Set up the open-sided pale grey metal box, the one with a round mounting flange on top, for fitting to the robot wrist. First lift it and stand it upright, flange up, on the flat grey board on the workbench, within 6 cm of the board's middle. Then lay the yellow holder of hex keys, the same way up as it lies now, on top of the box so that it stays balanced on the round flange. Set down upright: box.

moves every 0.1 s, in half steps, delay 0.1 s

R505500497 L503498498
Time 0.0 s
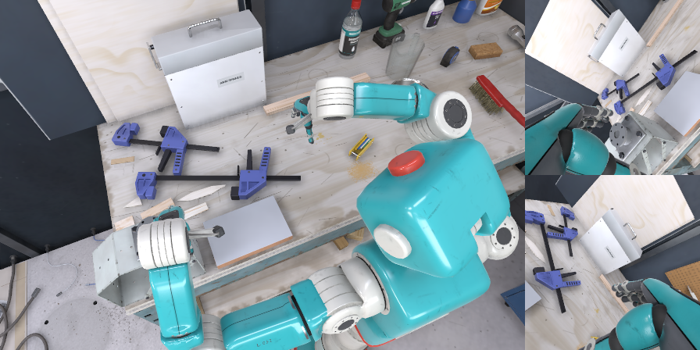C557 R511628360500600500463500593063t510492581i514569582m503570583r492570580l481569568e570611346 L455636307500600500538500408063t510508581i514431582m503430583r492430580l481431568e469642259

R505498497
R505494497 L506500499
R504488500e496490498 Le501498497
R504482500e497482499 Le502496496
R505478497e496476500 L503500498e502496496
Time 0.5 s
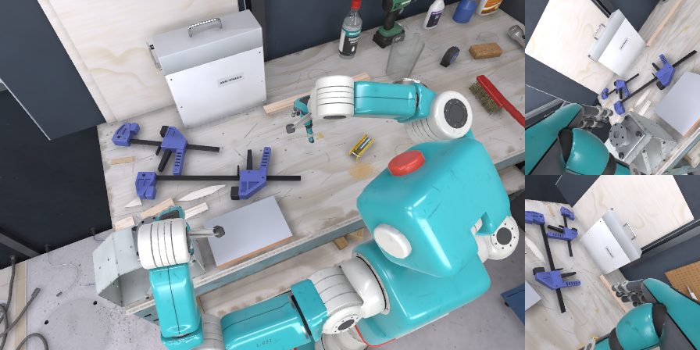C557 R511626360500600500463500593063t510492581i514569582m503570583r492570580l481569568e570608346 L455636307500600500538500407063t510508581i514431582m503430583r492430580l481431568e469641258

R505474497e495474499 Le504496495
R505468497e496470498 Le505494492
R503464498e496466498 Le507492491
R503462498e495462499 Le508490493
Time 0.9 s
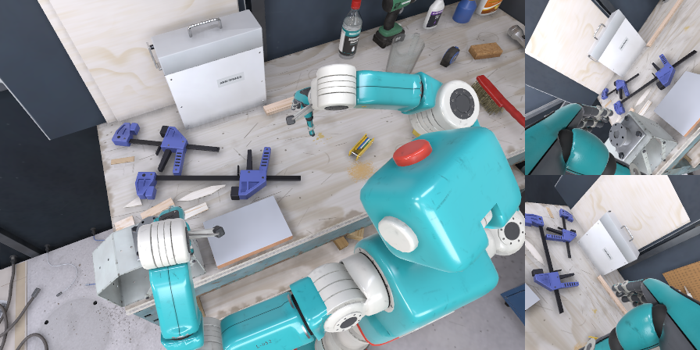C557 R511620360500600500463500593063t510492581i514569582m503570583r492570580l481569568e570602346 L455636307500600500538500407063t510508581i514431582m503430583r492430580l481431568e470640257

R506460499e496460498 Le509490492
R506456499e496460498 Le511490491
R506454499e495458499 Le511488491
R505454497e495456499 Le513486490
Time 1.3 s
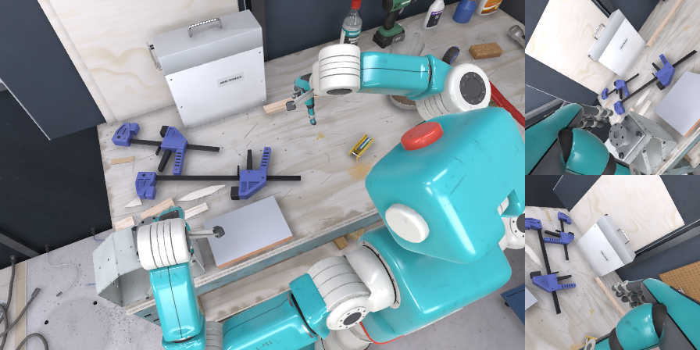C557 R511611360500600500463500593063t510492581i514569582m503570583r492570580l481569568e570593345 L455636307500600500538500407063t510508581i514431582m503430583r492430580l481431568e472638255

R505454497e495456499 Le515484491
R503456498e495456499 Le515484491
R503458498e495456499 Le515482491
R505460497e496460498 Le515482491
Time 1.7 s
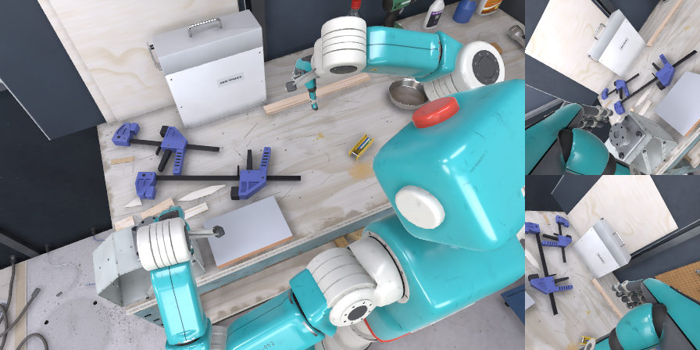C557 R511602360500600500463500593063t510492581i514569582m503570583r492570580l481569568e570583345 L455636307500600500538500407063t510508581i514431582m503430583r492430580l481431568e476635253

R506462499e497464499 Le514482492
R506464499e495468499 Le513482495
R505468497e495472499 L503496498e511484496
R505474497e495476499 Le508486498
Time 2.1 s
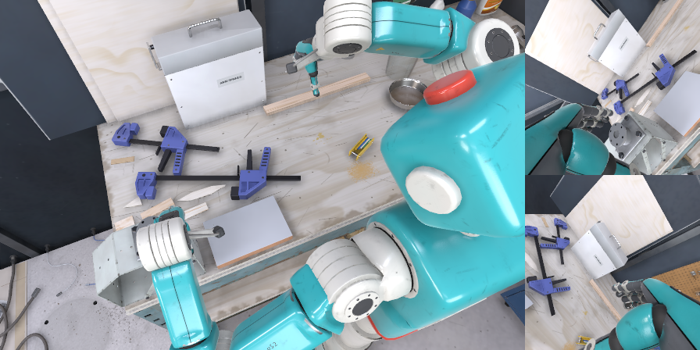C557 R511594360500600500463500593063t510492581i514569582m503570583r492570580l481569568e570576345 L455636307500600500538500407063t510508581i514431582m503430583r492430580l481431568e479632251

R503480498e496480498 Le505488497
R504486500e496486498
R505490497
hold
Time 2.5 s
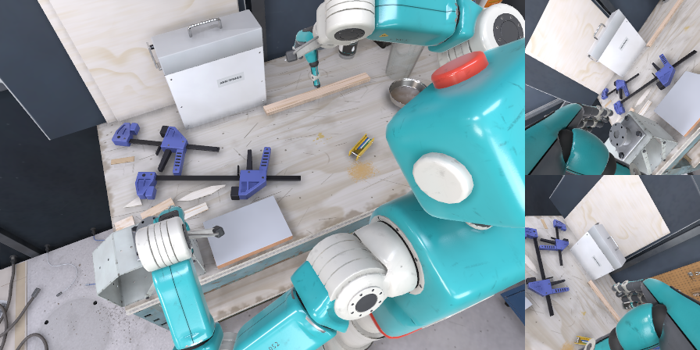C557 R511591360500600500463500593063t510492581i514569582m503570583r492570580l481569568e570573345 L455636307500600500538500408063t510508581i514431582m503430583r492430580l481431568e480631251

hold
hold
R505500497498500501500
R500502493492498507500
R493508488479496515500
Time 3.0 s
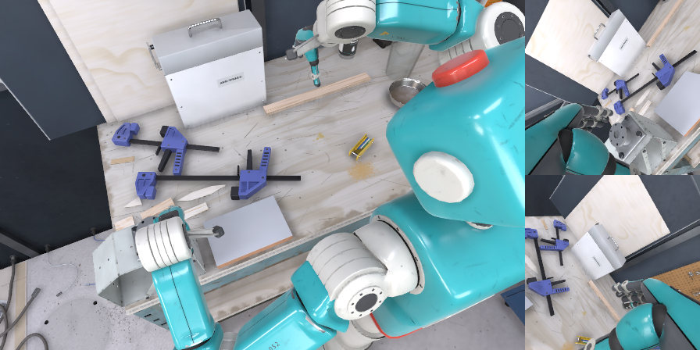C557 R511591359498600498462501593063t510492581i514569582m503570583r492570580l481569568e570573346 L455636307500600500538500407063t510508581i514431582m503430583r492430580l481431568e480631251

R485512479466494525500e505512513
R480510470452492533500e512512516
R476502460437494542500e516518519
R474490453421498551500e519526524
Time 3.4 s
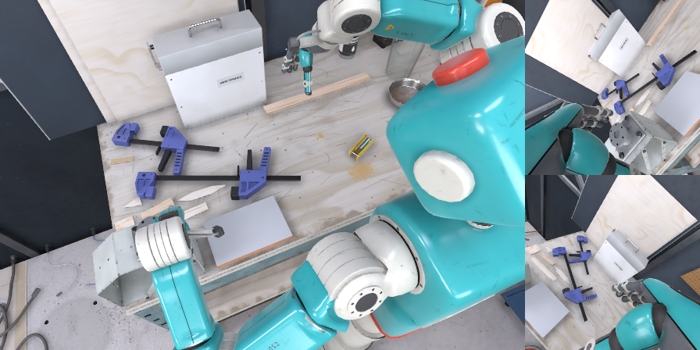C557 R505592353477591465455522587063t510492581i514569582m503570583r492570580l481569568e573576349 L455636307500600500538500407063t510508581i514431582m503430583r492430580l481431568e480631250

R475470454408504560500e524536528
R480444463392510564500e526538529
R491418485377518566500e528542528
R504398519364526565500e531544525
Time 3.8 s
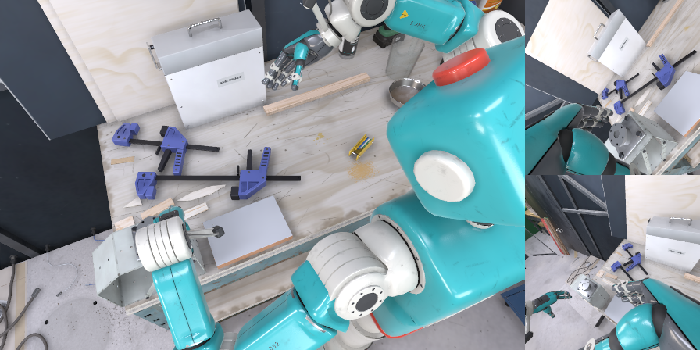C557 R500580345444526421442556559063t510492581i514569582m503570583r492570580l481569568e580583355 L455636307500600500538500407063t510508581i514431582m503430583r492430580l481431568e480631250

R522390561352532565500e538548524
R546394608340538563500e543552521
R574416656328542558500e551556516 L505498497
R603454692317542556500e556554511
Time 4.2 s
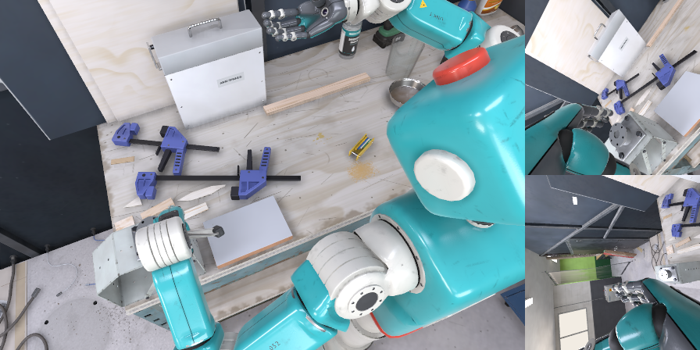C557 R507557368440426471421562504063t510492581i514569582m503570583r492570580l481569568e589593359 L455636307500600500538500407063t510508581i514431582m503430583r492430580l481431568e480631250

R629502705312540556500
R646554695316538558500
R652600666321536560500
R649632625330536559500
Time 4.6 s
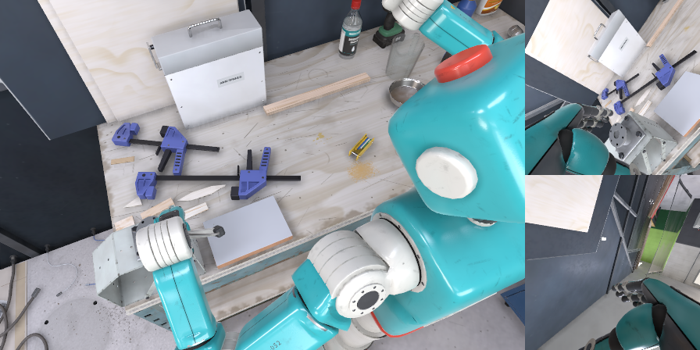C557 R537567411480449584402505479063t510492581i514569582m503570583r492570580l481569568e603603359 L455636307500600500538500407063t510508581i514431582m503430583r492430580l481431568e480630250

R639650578343536556500
R624652533357538550500e552532478
R607642499372538543500
R589624473386534535500
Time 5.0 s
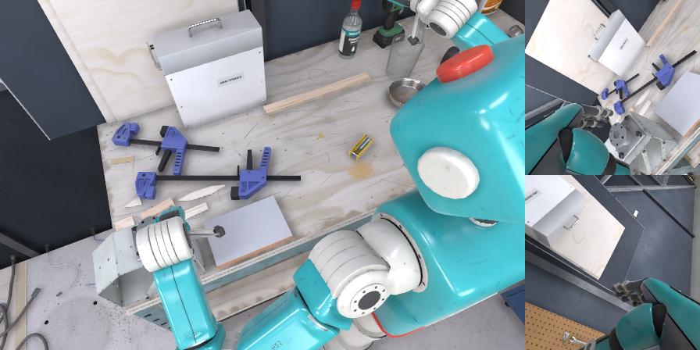C557 R563600421506547588409467524063t510492581i514569582m503570583r492570580l481569568e615609354 L455636307500600500538500407063t510508581i514431582m503430583r492430580l481431568e480630250

R574602456401532529500
R560578448417528521500
R548556451435522516500
R535540458451518508500e514508489
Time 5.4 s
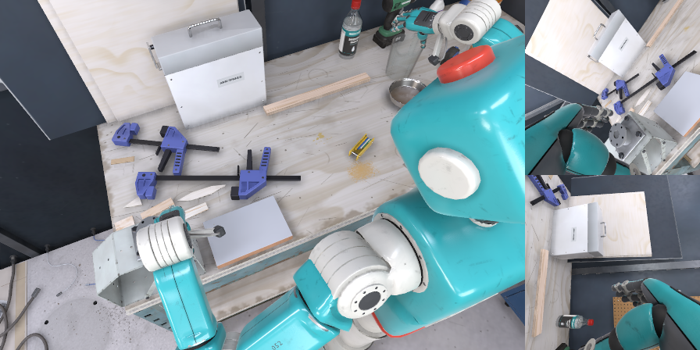C557 R576619410507590543422478559063t510492581i514569582m503570583r492570580l481569568e622610350 L455636307500600500538500407063t510508581i514431582m503430583r492430580l481431568e480630250

R523526468468512505500
R512512481483506503500
hold
hold
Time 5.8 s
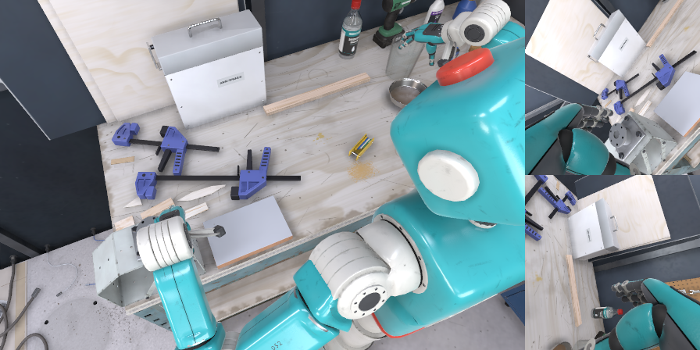C557 R579622406507596528426486566063t510492581i514569582m503570583r492570580l481569568e623611349 L455636307500600500538500407063t510508581i514431582m503430583r492430580l481431568e480631251

R501498497500500500500
hold
Li500499500
Lt500504499i500495498m500498499r500499500
Lt500510495i500489494m500492496r500495498l500498498
Lt499514492i500484490m500486492r500489493l499494495
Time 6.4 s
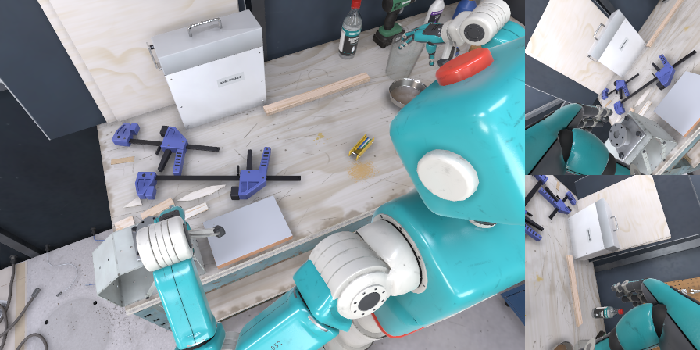C557 R578622406507596528426486566063t510492581i514569582m503570583r492570580l481569568e623611349 L455636307500600500538500407063t510511580i514426580m503428582r492428580l481431567e480631250

Lt499513490i500485489m500485490r500487492l499489491
Li500491492r500488491l498488489
Li500495495m500494495r500492493
Lt501502498i500498497m500498498
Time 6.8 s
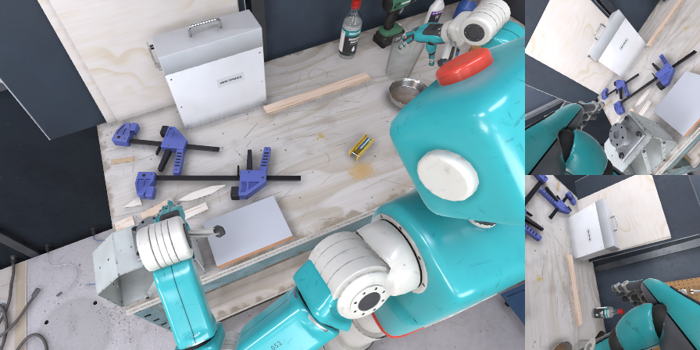C557 R578622406507596528426486566063t510492581i514569582m503570583r492570580l481569568e623611349 L455636307500600500538500407063t509524571i514414573m503413572r492414570l480420558e480631251

Li500498497r500498498
Li500498497l500498497
Li500498497l500498497
L497498499500496500500i500498497
L490500503500488500500i500498497
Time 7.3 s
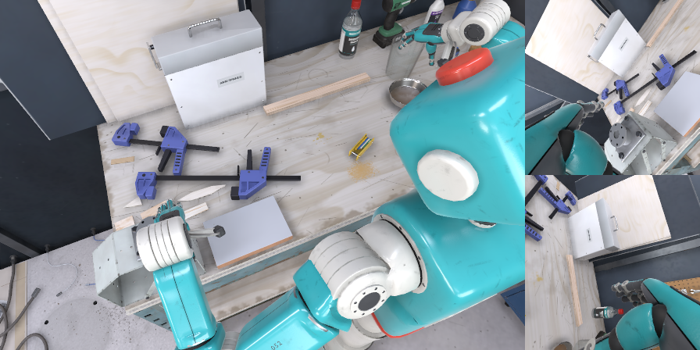C557 R578622406507596528426486566063t510492581i514569582m503570583r492570580l481569568e623611349 L455636307500600500539500408063t510525570i513414573m503412571r492412568l480419557e480630251

L481500507500478500500i500498497
L471502510501470502500i500498497l499498497
L468504512501466502500i501498497
L467506515500464500500i501498497
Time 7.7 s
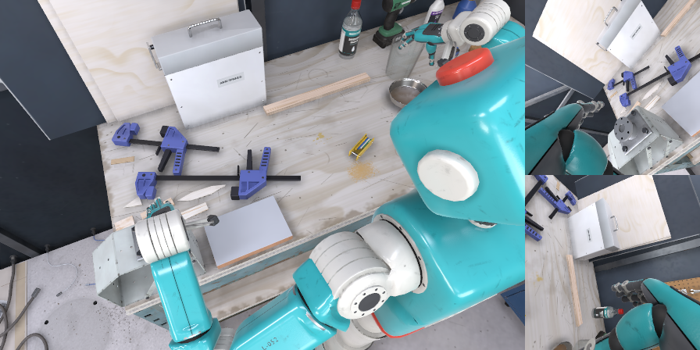C557 R578622406507596528426486566063t510492581i514569582m503570583r492570580l481569568e623611349 L449636309499600500556500417063t510525570i513414573m503412571r492412568l480418556e478628252

L469508514500464500500i501499497
L470508513501464502500
L471510510501464502500
L472512512500464500500i500499499
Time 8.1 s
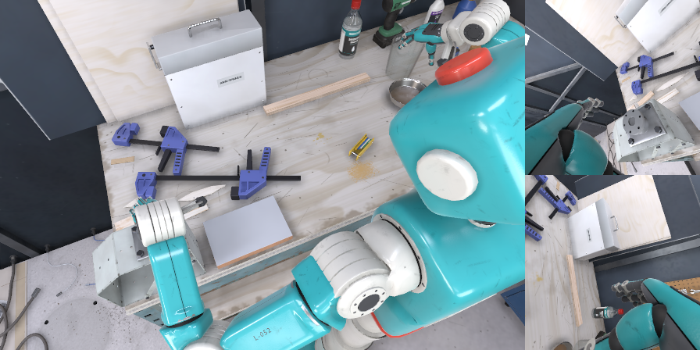C557 R578622406507596528426486566063t510492581i514569582m503570583r492570580l481569568e623611349 L442638313500600500576500435063t510525570i514413570m503412571r492412568l480418555e474625255

L474514511500464500500
L475514513500464500500
L475516513500464500500
L477518512501464502500
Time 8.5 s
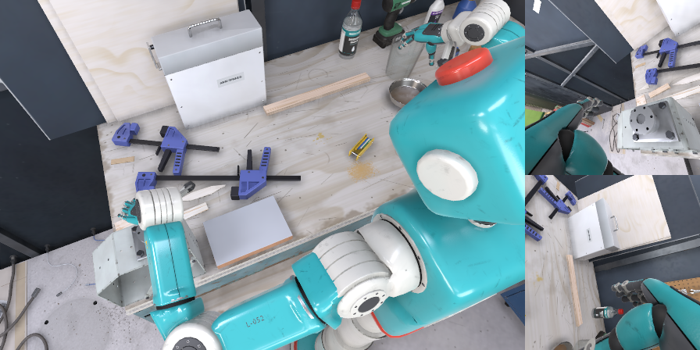C557 R578622406507596528426486566063t510492581i514569582m503570583r492570580l481569568e623611349 L436642316500600499590499457063t510525570i514412570m503412571r492412568l479417555e471619258

L480518510501468502500
L481518507500470500500e484456524
L480516502500468500500
L480516502501466502500
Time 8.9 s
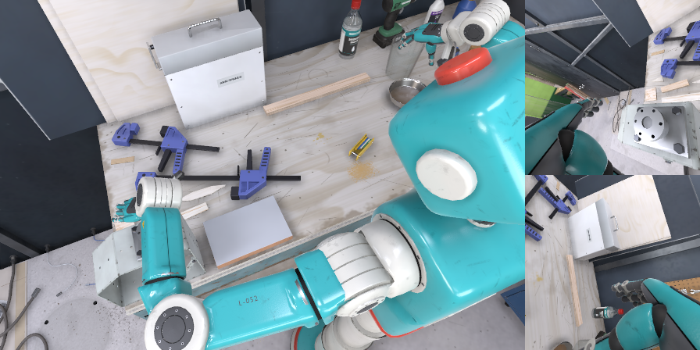C557 R578622406507596528426486566063t510492581i514569582m503570583r492570580l481569568e623611349 L431646319500600500598500479063t510525570i514412570m503412571r492412568l479417555e468612263

L485522509501466502500
L484524512500466500500
L484526512500466500500
L484532512500464500500
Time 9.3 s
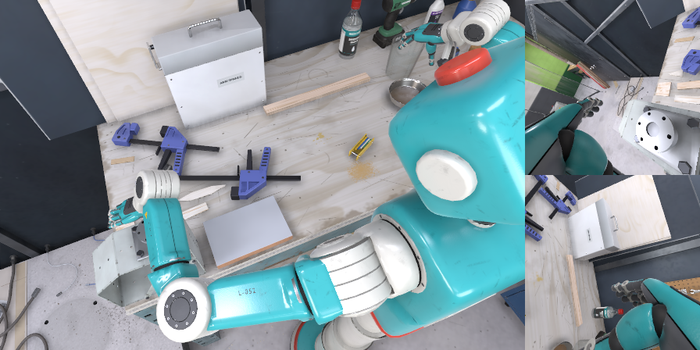C557 R578622406507596528426486566063t510492581i514569582m503570583r492570580l481569568e623611349 L427651321500600500600500504063t510525570i514412570m503412571r492412568l479417555e469622273

L486538511500464500500
L486542508500464500500
L488544507500466500500
L491538505500472500500
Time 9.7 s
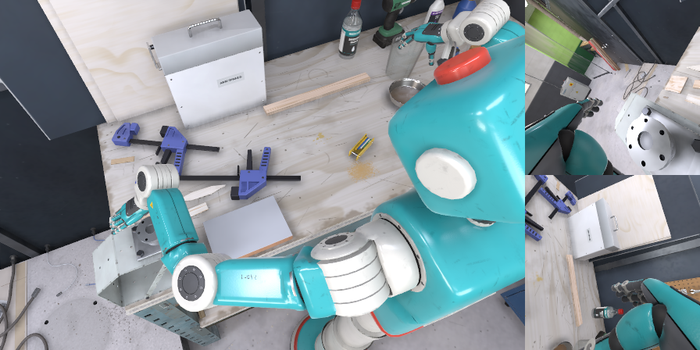C557 R578622406507596528426486566063t510492581i514569582m503570583r492570580l481569568e624611349 L423659324500600500596500530063t510525570i514412570m503412571r492412568l479417555e471627284

L495528503501480502500
L499514498
hold
L504498495500500500500
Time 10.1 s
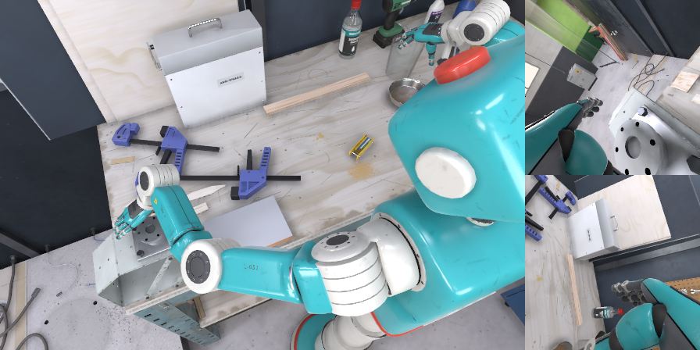C557 R578622406507596528426486566063t510492581i514569582m503570583r492570580l481569568e624611349 L422663325500600500593500538063t510525570i514412570m503412571r492412568l479417555e472628288

hold
hold
hold
hold
L506498494
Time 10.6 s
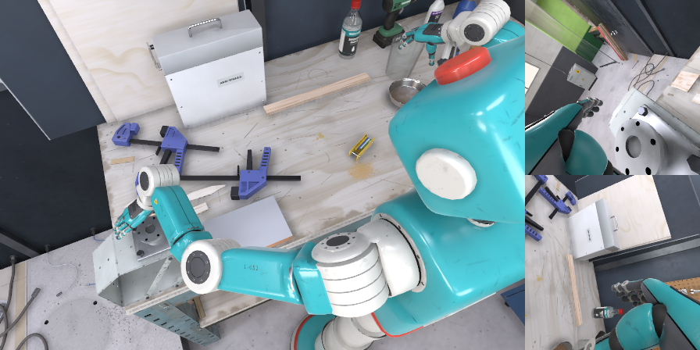C557 R578622406507596528426486566063t510492581i514569582m503570583r492570580l481569568e624611349 L422663325500600500593500538063t510525570i514412570m503412571r492412568l479417555e472628288

hold
L505496492
hold
hold
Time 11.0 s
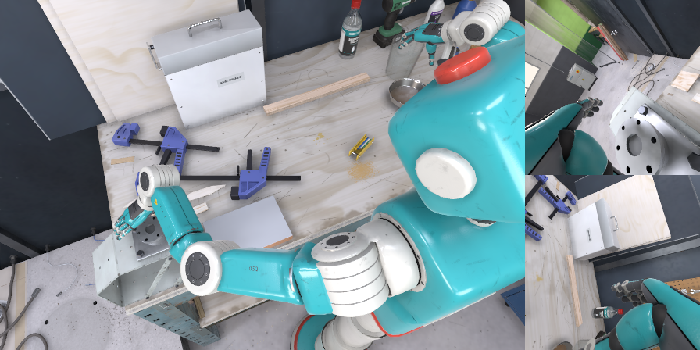C557 R578622406507596528426486566063t510492581i514569582m503570583r492570580l481569568e624611349 L423663324500600500593500538063t510525570i514412570m503412571r492412568l479417555e472628287

hold
L503504498t500496504i500506504m500505504r500505504l502504505
L505512497501500497500
L506518494501500495500i500505504m500505504r500505504l501504505
L506522494503500493500t500498502i500504503m500504503r500504503
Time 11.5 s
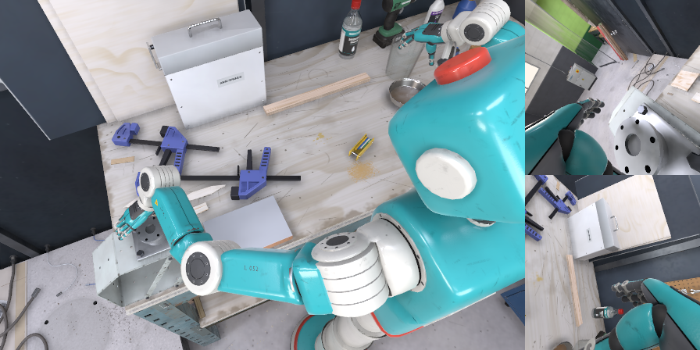C557 R578622406507596528426486566063t510492581i514569582m503570583r492570580l481569568e624611349 L423665324501600500592499538063t510522573i514417574m503417574r492416571l481421559e472629287

L505524497503500493500t500498501l500501501
L505524497501500495500t500498501
L504520495502500496500r500501501
L504514495502500496500t500492504i500506503m500504501
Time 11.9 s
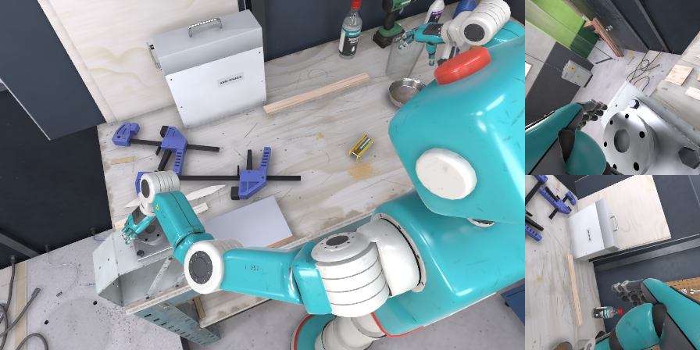C557 R578622406507596528426486566063t510492581i514569582m503570583r492570580l481569568e624611349 L423670324505600501592494538063t510519575i514420576m503420577r492419574l481422560e473630288

L504508495t500500501i499500500m500501500
Lt500501500i500499499m500499500
Lt500503499
Lt500501499
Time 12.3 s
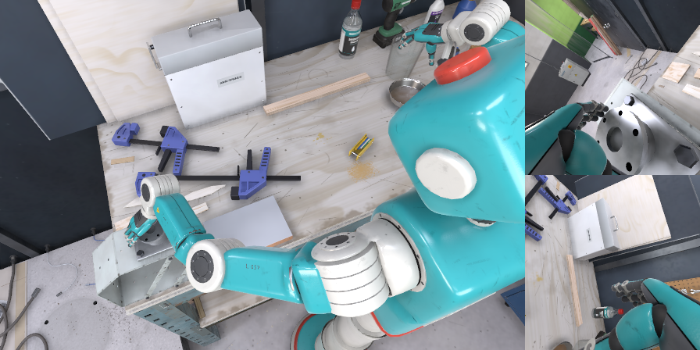C557 R578622406507596528426486566063t510492581i514569582m503570583r492570580l481569568e624611349 L423672324507600502592493538063t510518576i514421576m503420577r492420574l481422560e473630289

hold
Lt500495502i500503502m500506503r500505503l501505504
hold
Lm500506503r500505503
Lt500498501i500503502m500505503r500505503l500505504
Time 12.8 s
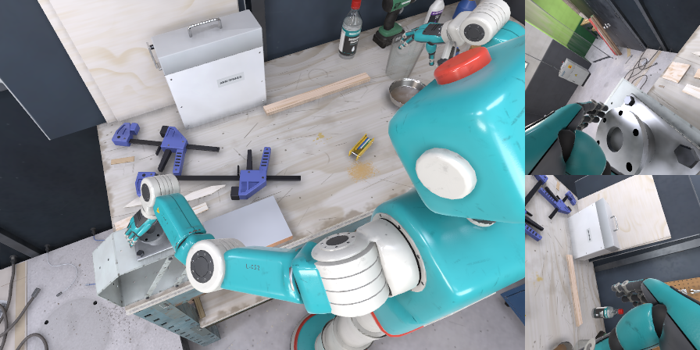C557 R578622406507596528426486566063t510492581i514569582m503570583r492570580l481569568e624611349 L423672324507600502592493538063t510514578i514423577m503425580r492424577l482426564e473630289

Lt500499501i500503502m500504503r500505503
Lt500499501i500503502m500505502r500505502l500504503
Lt500498501i500503502m500505501r500505501l500505503
Lt500497501i500503502m500506500r500505500
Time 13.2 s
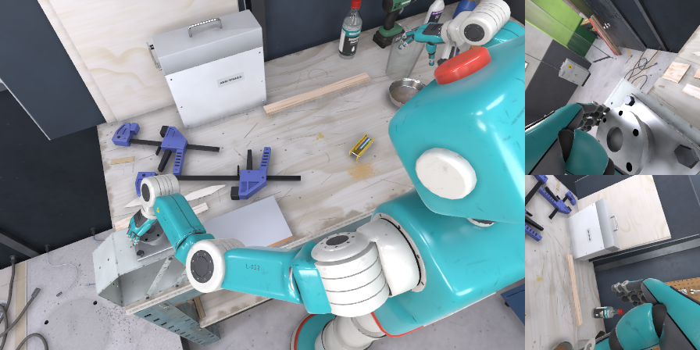C557 R578622406507596528426486566063t510492581i514569582m503570583r492570580l481569568e624611349 L423672324507600502592493538063t510513579i514426579m503430583r492430580l482431567e473630289

Lt500495502i500504502m500505500r500506500l500503502
Lt500496502i500505502m500501500r500506500l500504502
Lt500497502r500506500
Lt500497501m500499500r500506500l500504502
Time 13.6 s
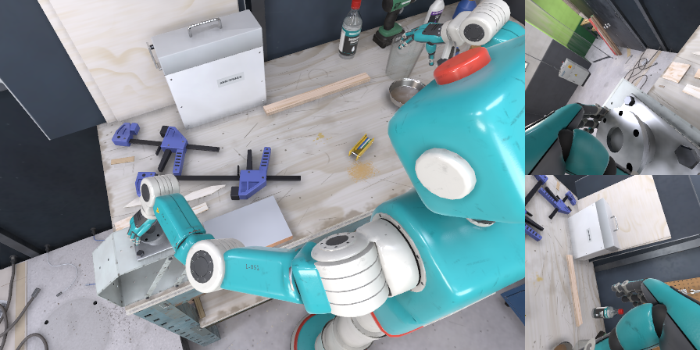C557 R578622406507596528426486566063t510492581i514569582m503570583r492570580l481569568e624611349 L423672324507600502592493538063t510508581i514431582m503433583r492436580l482436570e473630289

Lt500498501i500503501r500501500l500504502
Lt500481503i500512502m500506500r500503501l500501500
Lt501460499i499523502m500512500r500506501
Lt503446489i499531499m500517499r501509500
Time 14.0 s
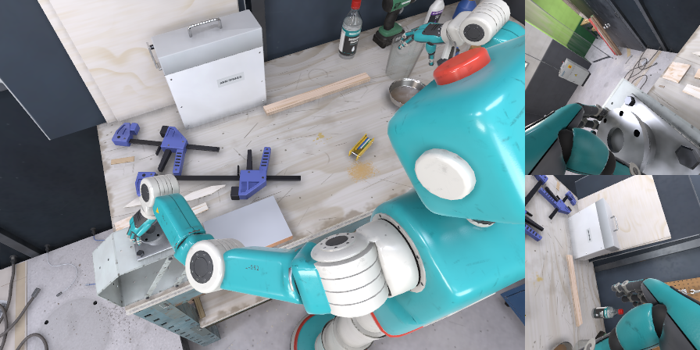C557 R578622406507596528426486566063t510492581i514569582m503570583r492570580l481569568e624611349 L423672324507600502592493538062t510506582i514433583m503434583r491437580l482440571e473630289

L505498497i499531498r501509500l500499500
Lt502447487i499533496m501519498r501510500l500502501
hold
hold
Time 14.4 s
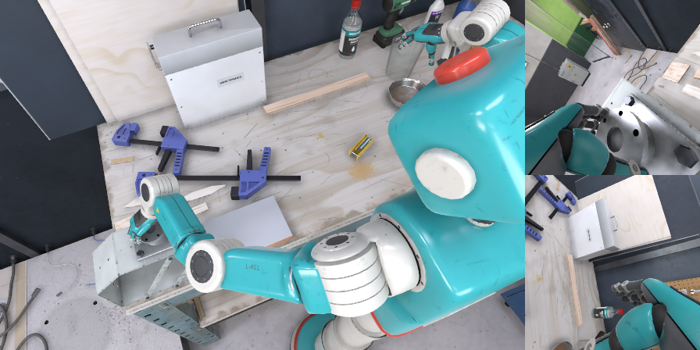C557 R578622406507596528426486566063t510492581i514569582m503570583r492570580l481569568e624611349 L423672324507600502592492538059t511504582i514435583m502435583r491438580l481440572e473630289

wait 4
L507496496
hold
Lt501447487i499531497m501517498r502510500
hold
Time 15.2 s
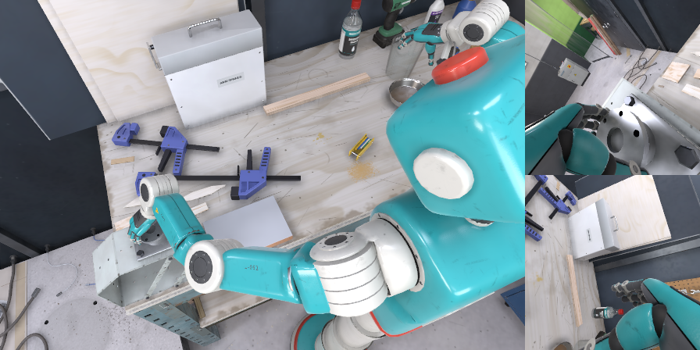C557 R578622406507596528426486566063t510492581i514569582m503570583r492570580l481569568e624611349 L423672324507600502592492538059t511504582i515435583m502436583r491438580l481441572e473630288

hold
L507494496
L508492498
L506488499
L507482496t500447488r502510500
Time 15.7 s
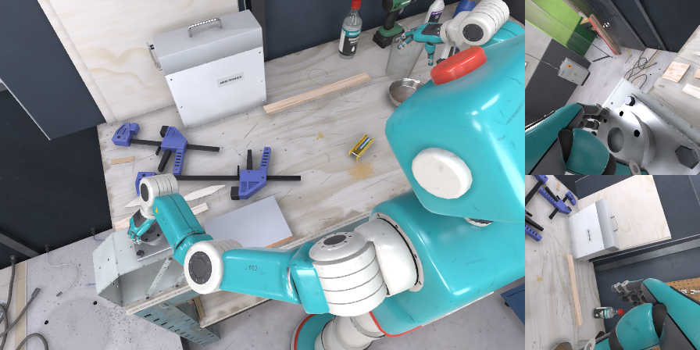C557 R578622406507596528426486566063t510492581i514569582m503570583r492570580l481569568e624611349 L423671324508600502592492538059t511504582i515435583m503435583r491438580l481441572e473630288

L508478498
L508476498
L510484497t504451484i498529495r500507500
L511488498t507478477i498535484m500524494r499507499l500511500
